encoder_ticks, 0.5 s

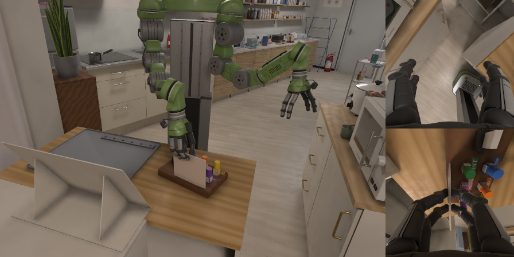R joints -18 29 30 48 149 118 11, 634 28 142, 13 20 -97, -86 52 -1, 0, tips 18 -7 146, 18 8 146, -18 7 146, -18 -7 146. L joints 45 -14 79 64 72 -162 144, 391 510 253, 15 15 -98, 46 -89 -6, 126, tips 18 74 147, 18 -74 147, -18 -74 147, -18 74 147. Torso joints 809. Base. Camera 1490 83 672, -90 -3 -43, -5 100 4
1838,2380,2391,2592,3740,3394,2177,0,18,-7,146,18,8,146,-18,7,146,-18,-7,146,2565,1889,2949,2780,2871,210,3683,126,18,74,147,18,-74,147,-18,-74,147,-18,74,147,809,0,0,2048

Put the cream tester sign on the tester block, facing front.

1824,2428,2349,2543,3730,3367,2198,0,18,9,138,18,-14,134,-18,-15,134,-18,15,135,2565,1889,2949,2781,2871,209,3683,126,18,74,147,18,-74,147,-18,-74,147,-18,74,147,809,0,0,2048
